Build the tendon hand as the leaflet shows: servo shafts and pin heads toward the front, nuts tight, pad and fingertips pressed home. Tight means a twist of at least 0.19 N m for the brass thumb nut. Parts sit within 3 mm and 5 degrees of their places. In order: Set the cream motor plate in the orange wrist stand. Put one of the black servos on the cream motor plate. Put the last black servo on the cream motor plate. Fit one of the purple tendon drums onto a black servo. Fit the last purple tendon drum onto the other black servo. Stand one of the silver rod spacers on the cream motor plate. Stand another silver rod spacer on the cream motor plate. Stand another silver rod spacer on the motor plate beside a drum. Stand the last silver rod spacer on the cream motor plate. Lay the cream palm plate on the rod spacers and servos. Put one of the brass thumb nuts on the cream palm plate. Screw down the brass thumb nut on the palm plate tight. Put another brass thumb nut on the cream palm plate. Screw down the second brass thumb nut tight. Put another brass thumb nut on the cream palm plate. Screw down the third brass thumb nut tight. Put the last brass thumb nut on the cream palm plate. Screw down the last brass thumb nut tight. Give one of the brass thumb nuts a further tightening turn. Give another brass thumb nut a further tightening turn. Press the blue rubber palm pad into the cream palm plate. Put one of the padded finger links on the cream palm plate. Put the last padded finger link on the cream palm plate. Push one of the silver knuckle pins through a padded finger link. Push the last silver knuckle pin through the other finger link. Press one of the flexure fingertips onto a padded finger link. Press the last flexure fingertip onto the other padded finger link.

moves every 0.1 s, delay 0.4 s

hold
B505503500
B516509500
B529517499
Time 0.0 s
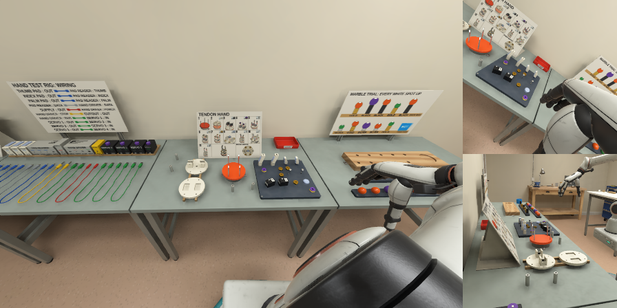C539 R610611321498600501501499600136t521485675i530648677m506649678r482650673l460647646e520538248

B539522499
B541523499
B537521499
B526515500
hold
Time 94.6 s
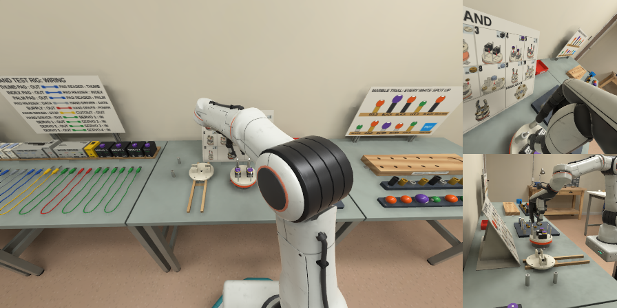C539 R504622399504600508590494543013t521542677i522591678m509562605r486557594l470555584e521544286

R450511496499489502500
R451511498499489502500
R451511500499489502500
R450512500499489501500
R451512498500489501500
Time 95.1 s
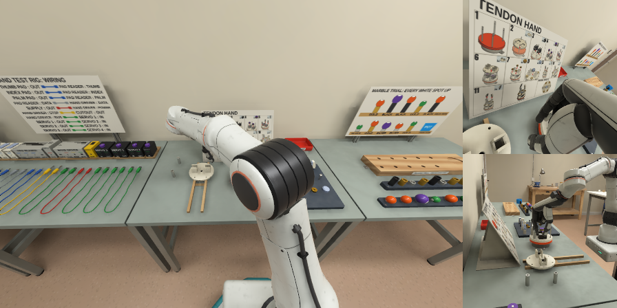C539 R476627398502600506580495560013t521541677i522591678m509562605r486557594l470555584e512547290

R451512497500489502500
R453510497499490502500
R453509498499490502500
R452508498500489502500
R456507497500490502500
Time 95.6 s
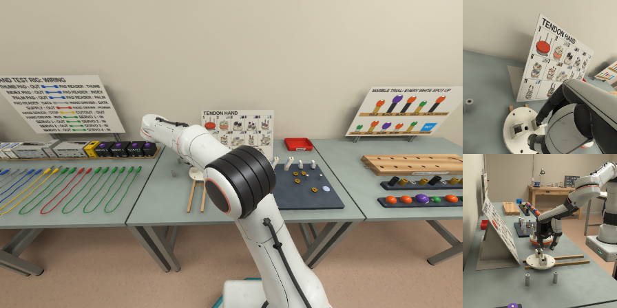C539 R449634398501600504566496575013t521541677i522591678m509562605r486557594l470555584e500554294

R464506497500492502500
R476504499500495502500
R490501499
R499499499500499501500
hold
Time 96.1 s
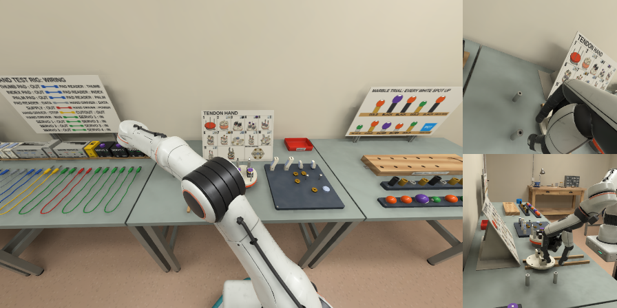C539 R423639397500600502550499587013t521541677i522591678m509562605r486557594l470555584e487565298

R501499500
hold
R501505500
R502515501
R502521501
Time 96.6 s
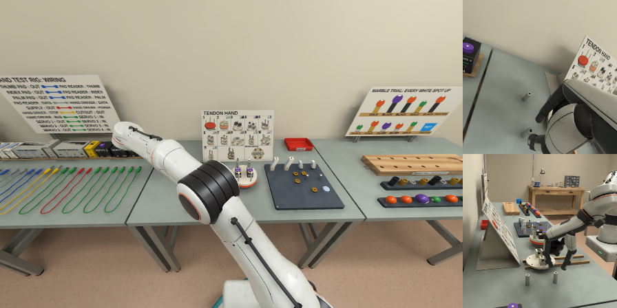C539 R420639397499600501548499588013t521541677i522591678m509562605r486557594l470555584e486567299

R502520500
R501513499
R501504499
hold
hold
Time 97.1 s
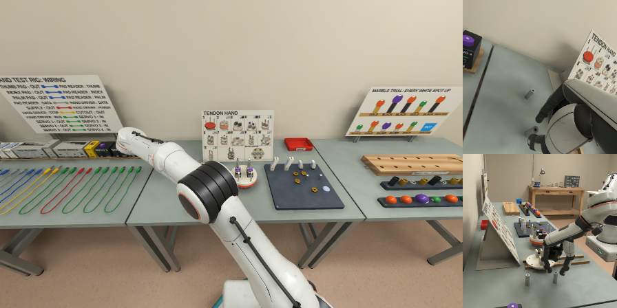C539 R420646398499600501548499588013t521541677i522591678m509562605r486557594l470555584e485568300

hold
Rt500507500i500494500
hold
Rt500506500i500493500
Rt500506500i501493500
Rt500505500i501493500
Rt500502499i501497499
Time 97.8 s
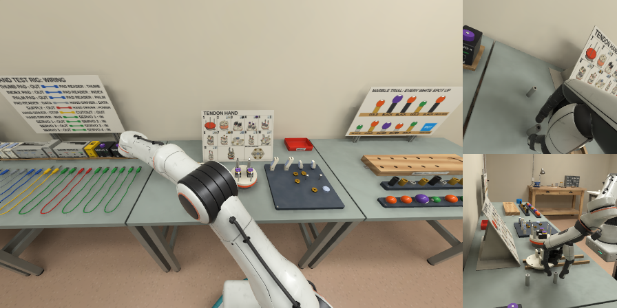C539 R420649398499600502548499588012t521543677i522590679m509562605r486557594l470555584e485568300

Rt500506497i501494497m500500499r500500499l500500499
Rt501510496i502491496m500499495r500500496l501500496
Rt501512496i501489496
Rt501511497m500500495r500500496l501501496
Rm500500495r500500496l501501496
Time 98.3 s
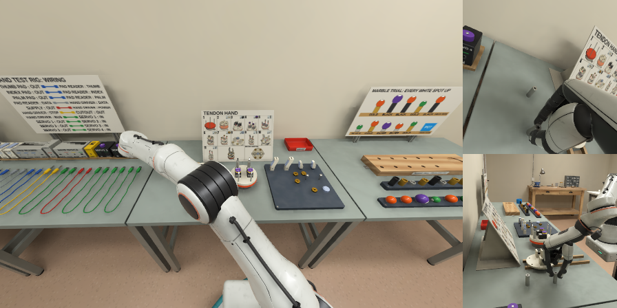C539 R420649398499600502548499588002t521549677i523582679m509562605r486557594l470555584e485568300

Rr500500496
R501495499m500500496r500501496l500501497
R501489499m500500496r500501496l500501497
R502484499
R502481499m500500496r500501496l500501497
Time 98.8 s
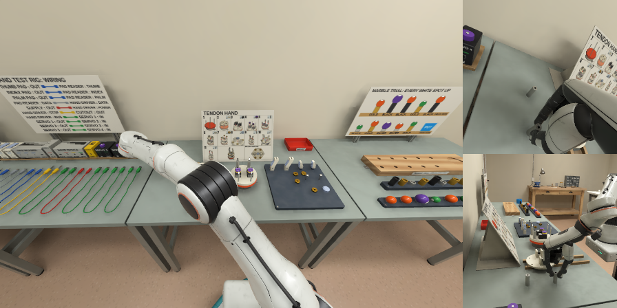C539 R420649398499600502548499588000t522550676i523581678m509562599r486557588l470556579e485568300

R502484499
R501492499m500501497r499501497l500501498
hold
Rm500502498r499502499l500501499
hold
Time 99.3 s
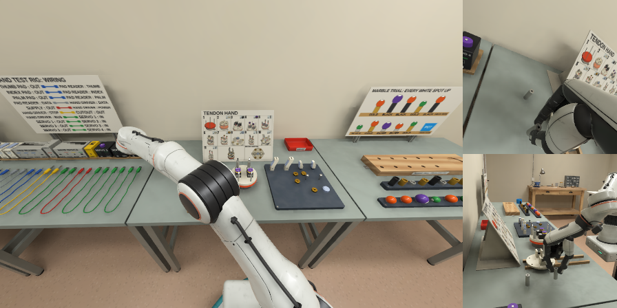C539 R421642398498600502548499588000t522550676i523581678m509562592r486558582l469558574e486566299

R509495497500502500500
R523490494500504500500
R537486491501506500500
R545484489501507500500
R548484489500508500500
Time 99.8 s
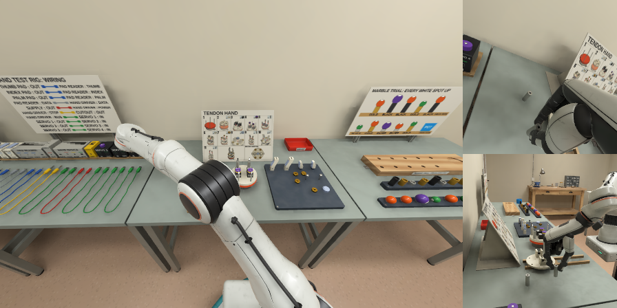C539 R421641398499600501548499588001t522550676i523581678m509564590r485560580l469560572e487566299

R548484488499509499500
R548486488500509498500
R549486487500509498500
R550486486500509499500
R549486486499508499500
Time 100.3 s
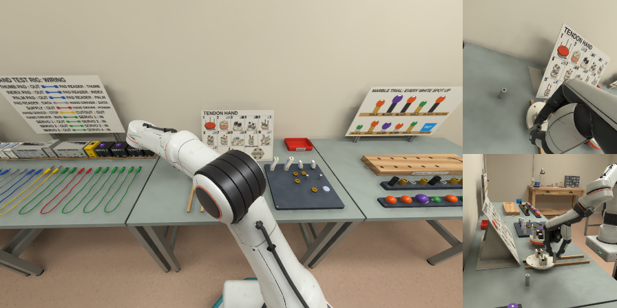C539 R442634393498600503559499581001t522550676i523581678m509565589r485560580l469560572e500552291

R549485486499508498500
R548483487500509498500
R549482487500509498500
R548484488500509498500
R547485489500509498500
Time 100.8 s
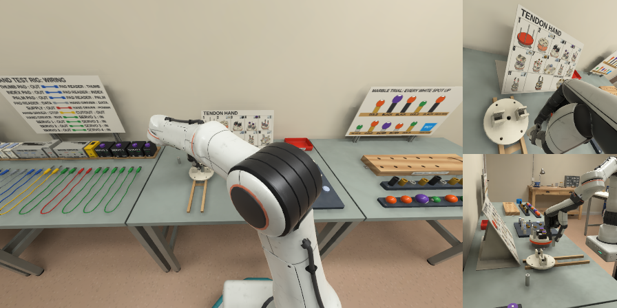C539 R467627386499600504571498571001t522550676i523581678m509565589r485560580l469560572e515543280

R548484489499509499500
R543487489499508499500
R535496491500506498500
R522501495500504498500
R510501498
